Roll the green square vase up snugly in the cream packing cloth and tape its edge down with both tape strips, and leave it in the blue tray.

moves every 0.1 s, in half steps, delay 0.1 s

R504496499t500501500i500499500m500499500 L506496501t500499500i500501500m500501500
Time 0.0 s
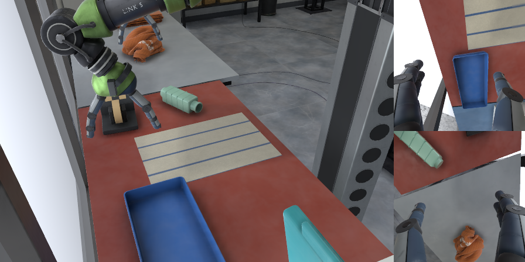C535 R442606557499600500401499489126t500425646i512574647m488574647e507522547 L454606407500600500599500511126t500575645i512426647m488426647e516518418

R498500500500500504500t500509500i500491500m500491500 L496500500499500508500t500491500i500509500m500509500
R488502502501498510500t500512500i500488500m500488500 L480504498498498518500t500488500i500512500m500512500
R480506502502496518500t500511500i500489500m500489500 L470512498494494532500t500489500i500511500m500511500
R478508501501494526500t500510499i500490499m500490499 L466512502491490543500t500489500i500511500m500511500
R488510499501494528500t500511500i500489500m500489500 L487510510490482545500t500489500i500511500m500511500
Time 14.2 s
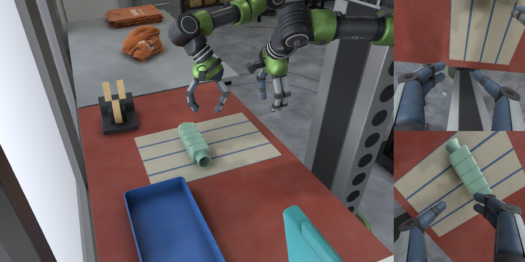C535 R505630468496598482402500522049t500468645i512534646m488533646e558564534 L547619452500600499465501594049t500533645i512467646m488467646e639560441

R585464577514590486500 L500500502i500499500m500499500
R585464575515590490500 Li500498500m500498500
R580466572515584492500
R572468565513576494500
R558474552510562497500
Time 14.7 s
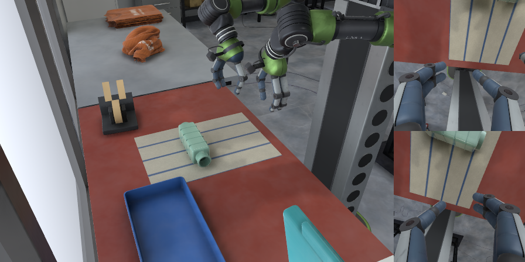C535 R522622485498600496438502578050t500466646i512533646m488534647e582563552 L546619452500600499465501594049t500534646i512467646m488467646e639560441

R542482537508544499500 L500500500
R524490521504526499500
hold
hold
hold
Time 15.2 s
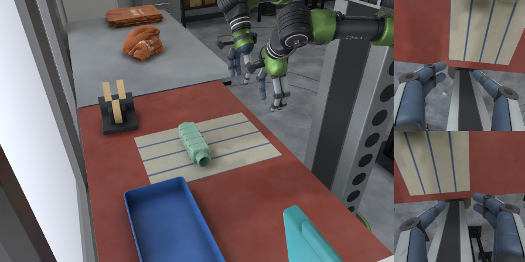C535 R531618493500600501466499594050t500466646i512533646m488534647e593560562 L547619452500600499465501594049t500534646i512467646m488467646e638560441

hold
hold
hold
R502502500 L500502500
R502512500e500510502 L500512500e498512500
R502524500e500526502 L500526500e498526500
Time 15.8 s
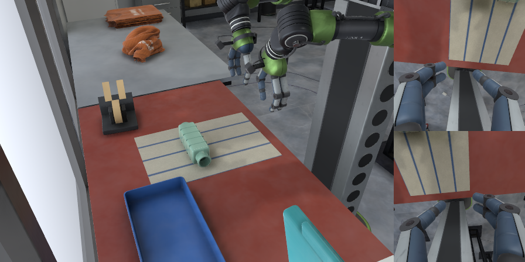C535 R531619493500600501466499594050t500466646i512533646m488534647e593560562 L546619452500600499465502594049t500534646i512467646m488467646e638560441

R500540500e500542500 L502540500e498542500
R500552500e500550500 L502552500e498550500
R500564500e500552500 L502564500e498552500
R502560500e500552500 L500562500e498552500
R502556500e500550500 L500556500e498552500
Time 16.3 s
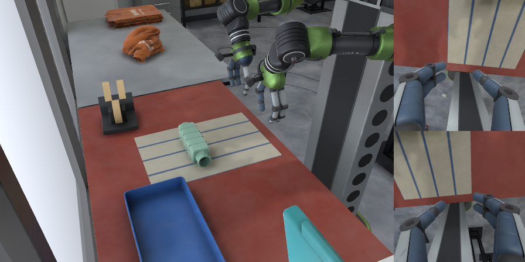C535 R531629493500600501466499594050t500466646i512533646m488534647e593568562 L546630452501600499465502594049t500534646i512467646m488467646e638568441

R502550500e500550500 L500550500e498552500
R500550502e500550500 L502548500e500552500
R500550502e500552500 L502550500e500552500
R500550500e500552500 L502550500e500552500
R502550500e500552502 L500548500e498552500
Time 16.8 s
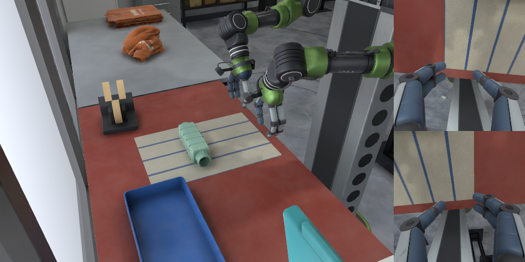C535 R531641493500600501466499594050t500466646i512533646m488534647e593579562 L546641452500600499465502594049t500534646i512467646m488467646e638579441

R502550500e500552502 L500548502e498552500
R502552500e500552502 L500550502e498552500
R500550500e500552500 L502552500e498552500
R500548500e500552500 L502550500e500552500
R500542500e500552500 L502542500e500552500
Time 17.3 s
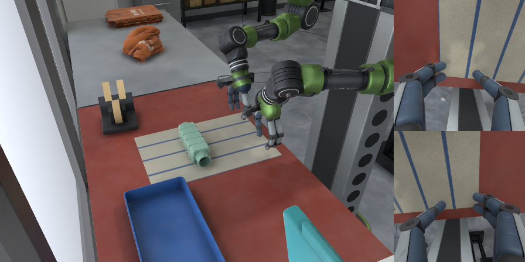C535 R531652493500600501466499594050t500466646i512533646m488534647e593591562 L546653452500600499465502594049t500534646i512467646m488467646e638591441

R500530500e500544502 L500530500e500544500
R502516500 L500516500
hold
hold
hold
R500502500 L502502500
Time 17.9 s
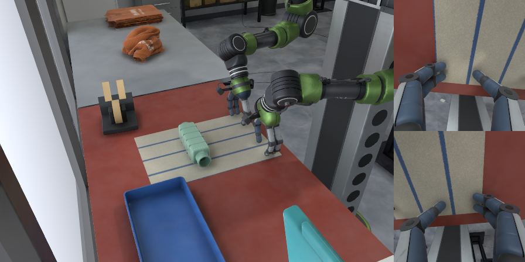C535 R531657493500600501466499594050t500466646i512533646m488534647e593598562 L546658452500600499465502594049t500534646i512467646m488467646e638599441

R500506500 L502506500
R500508500 L502508500
R500508502 L502508500
R500508502 L502510500
Lt500501500
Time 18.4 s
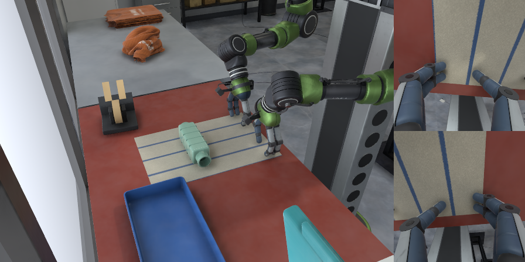C535 R531658493500600501466499594050t500466645i512533646m488534647e593598562 L546658452500600499465501594049t500533645i512467646m488467646e638599441

Rm500499500 L502508498
R500508500
hold
Lt500502501
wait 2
Rt500505500i500495500m500495500 Lt500496500i500505500m500504500
hold
R500506502m500495500 Lm500505500
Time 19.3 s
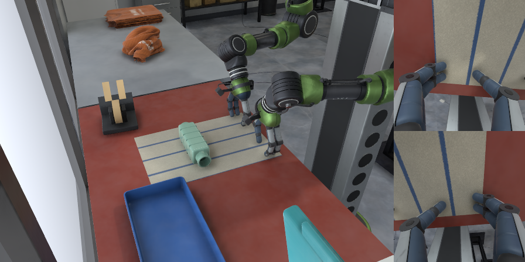C535 R531658493500600501466499594048t500467645i512531646m488532647e593598561 L546658452500600499465500594047t500533645i512469646m488469646e639599442

Rt500505500i500495500m500495500 Lt500495500i500505500m500504500
Rt500499500i500495500m500495500 Lt500500501m500505500
Rm500495500 Li500504500
Ri500495500m500495500 Li500504500m500504500
Ri500495500m500495500 Li500504500m500504500
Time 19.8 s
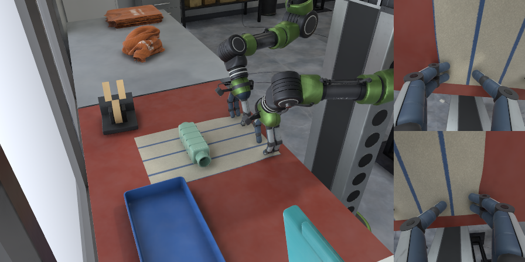C535 R531658493500600501466499594041t500467645i512525646m488526647e593598561 L546658452500600499465500594041t500533646i512475646m488475646e638599441

R502508500m500495500 Li500504500m500504500
Ri500496500m500495500 Li500504500m500504500
Ri500496500m500495500 Li500504500m500504500
R502506502502500500500i500496500m500496500 Li500504500m500504500
Ri500496500m500496500 Li500504500m500504500
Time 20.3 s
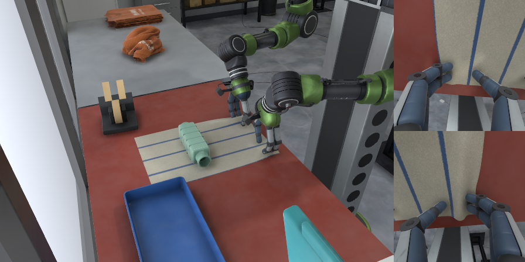C535 R531658493500600501466499594035t500467645i512519646m488520646e593598562 L546658452499600500465500594036t500533646i512480646m488480646e639599442

Ri500496500m500496500 Li500504500m500504500
Ri500496500m500496500 L502506500i500504500m500504500
R500508500i500496500m500496500 Li500504500m500504500
Ri500496500m500496500 L502508500i500504500m500504500
Ri500496500m500496500 Li500504500m500504500
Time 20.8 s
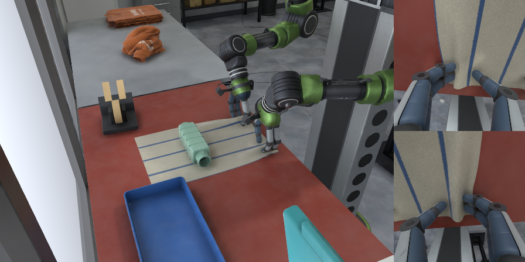C535 R531658493499600501466499594029t500467645i512514646m488514646e594598562 L546658452500600499465500594030t500533646i512486646m488485646e639599441

R502506502i500496501m500496501 L502508498i500504500m500504500
Ri500496501m500496501 Lt500501500i500504500m500505500
Ri500496500m500496500 Li500504500
Ri500495500m500495500 Li500505500m500505500
R502508500i500495500m500495500 Li500505500m500505500
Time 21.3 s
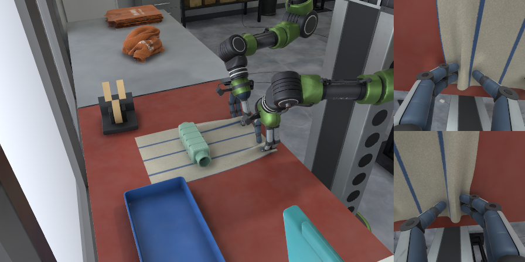C535 R531658493499600501466499594024t500467645i512508646m488509646e593598562 L546658452500600499465500594025t500533645i512491646m488491646e639599442

Ri500495500 Li500505500
Ri500495500m500495500 Li500505500m500505500
Ri500496500m500496500 Li500505500m500505500
Rt500501500i500499500m500499500
Rt500505500i500498499m500498499 Lt500497500i500501500m500501500
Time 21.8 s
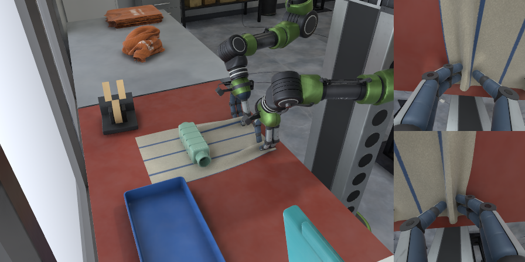C535 R531658493499600501466499594017t500467645i512501646m488502646e593598562 L546658452500600499465501594018t500533645i512498647m488498646e639599441

Rt500509499i500496498m500496498 Lt500493499i500503498m500502498
R500506502 Lt500490498i500505497m500504497
Ri500496498 Lm500504498
R500506504t500508499m500498499 L502508498
hold
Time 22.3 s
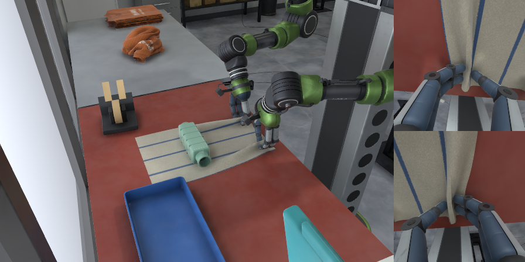C535 R531658493500600500466499594010t500470645i512497644m488498644e593598562 L546658452500600499465500594009t500529644i512503644m488502644e638599441

Ri500499500 Lm500501500
R501508504i500499500m500499500
hold
Ri500499500m500499500 Lt500493499i500501500
Rt500507499m500499500
Rt500515496i500493497m500493497 Lt500485497i500506497m500506497
Rt500526491i500486492m500486492 Lt500475491i500514492m500514492
Rt500531487i500482489m500482489 Lt500471488i500517489m500518489
Rt500527488 Lt500473488i500514491m500515491
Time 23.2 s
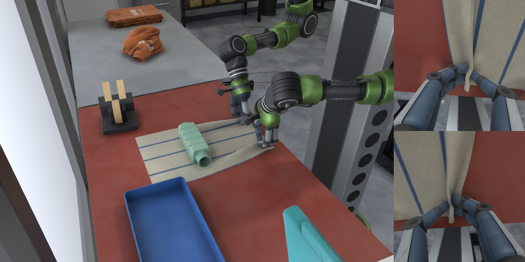C535 R531659493500600500466500594000t500477643i512491642m488492642e593598562 L546658452500600499465500594000t500523643i512508642m488508642e638599441

R496498501i500488491 L498498498
R491486495 L488486497496502498500
R483474488504500500500 L478474497
R480466481 L474464497
R480464481 L474464499498500498500
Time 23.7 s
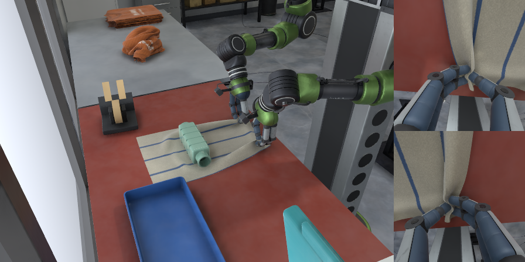C535 R530657492500600501466499594000t500479643i512490641m488490641e592599561 L544657452500600498466502594000t500521642i512510641m488510641e636599441

R482466482502500500500 L474466501
R486474486 L480474502
R493484491
hold
hold
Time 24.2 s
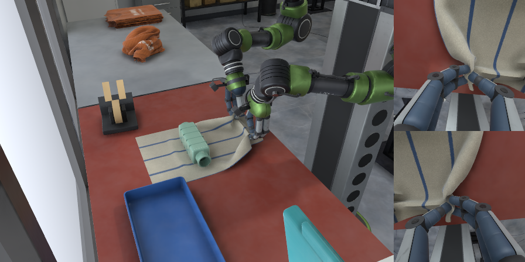C535 R526650488500600503466497594000t500480643i512490641m488491641e587601558 L539650452501600498466503594000t500521642i512510641m488510641e630601440

hold
hold
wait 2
R483480494 L483478494
R466458484 L463456489
R445436475 L442436483
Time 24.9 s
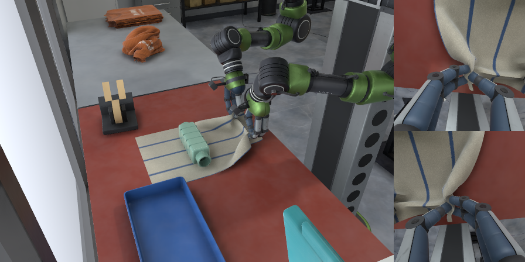C535 R525648488500600503466497594000t500480643i512490641m488491641e586601557 L538648452501600498466503594000t500521642i512510641m488510641e630601440

R433428470 L430428481
R422430466 L418430478
R416436463500500500500 L412436475500500500500
R410448461 L405448472
R406460460 L401460470
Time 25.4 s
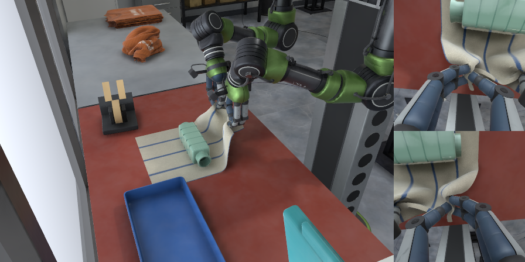C535 R508634480500600502466498594000t500480643i512490641m488491641e572604545 L521634447501600498466502594000t500521642i512510641m488510641e611604440

R400478457 L397476469
R398492457 L395492469500500502500
R400508459 L395508469
R404524460 L399524469
R412542463 L409542471
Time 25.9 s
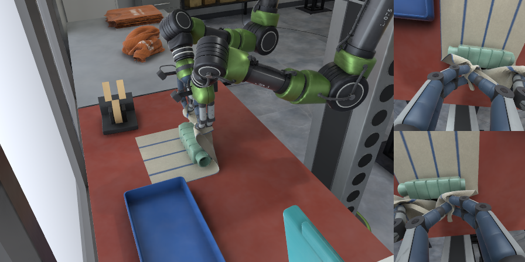C535 R486631471500600503465498594000t500480643i512490641m488491641e551601531 L497631440501600498466502594000t500521642i512510641m488510641e587601437

R422558466 L420558476
R440566476 L440566482
R462566485 L461568489
R489564495 L486564496
R508558501 L508560503
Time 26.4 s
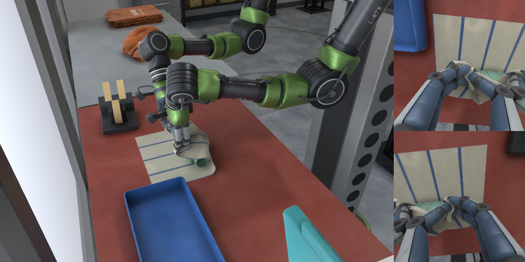C535 R472645465500600503466497594000t500480643i512490641m488491641e539597525 L483645435501600498466502594000t500520642i512510641m488510641e573597434

R531546510 L531546512
R548530516 L548530518
R560522522 L560522522
R564514522500500502500 L566518524
R566514524 L567516524
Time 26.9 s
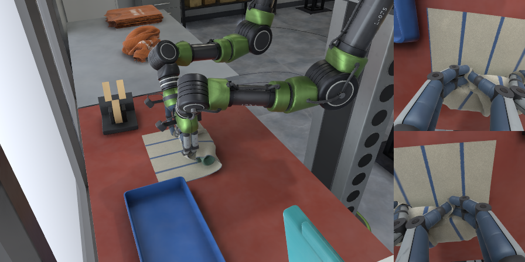C535 R479651467499600502465498594000t500481643i512491641m488491641e545599528 L489651437500600498466502594000t500520642i512509641m488510641e579599435

R566512524500500500500 L567514524
R567512524 L567514524
R567510524 L567514524
R567510524 L569514525
R567510524 L569512525
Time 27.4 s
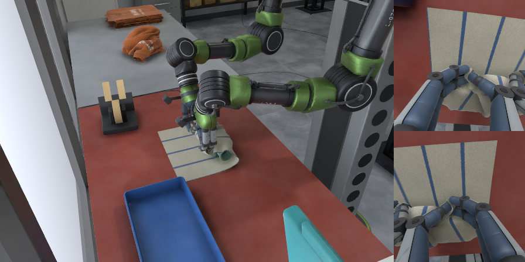C535 R492651472499600501465499594000t500481643i512491641m488491641e556602535 L502651442500600499466501594000t500520642i512509641m488510641e592602437

R566510524 L567512524
R566510524 L568512523
R562510522 L564512522
R556510519 L558512519
R540510515 L541512513
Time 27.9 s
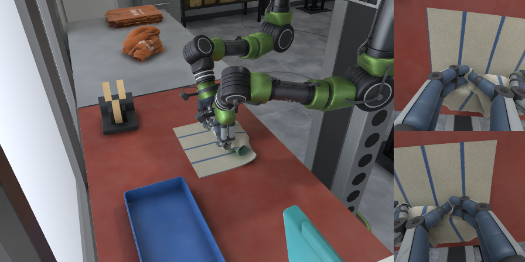C535 R504652476499600501465499594000t500481643i512491641m488491641e567604542 L515651447500600499466501594000t500520642i512509641m488510641e605604439

R523510509
hold
hold
hold
R500500500500500500500 L500500500500500500500
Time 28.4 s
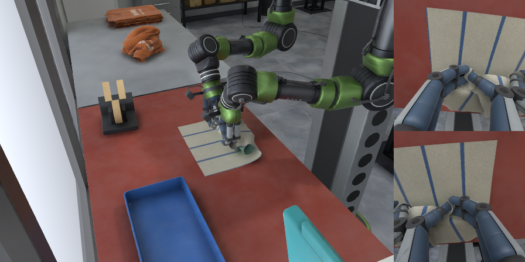C535 R507652478500600501465499594000t500481643i512491641m488491641e571604544 L518651448501600499466501594000t500520642i512509641m488510641e609604440

hold
hold
hold
hold
R502498500500500500500 L502498500500500500500
hold
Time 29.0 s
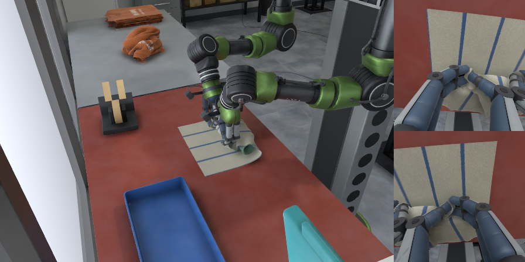C535 R507651477500600501465499594000t500481643i512491641m488491641e570604544 L518651448501600499466501594000t500520642i512509641m488510641e609604440

hold
hold
hold
R502500500 L502500500
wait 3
Ri500487492m500487492 Lt500477490i500513492m500512493
Rt500518493i500498497m500497497 Lt500482494i500502497m500502498
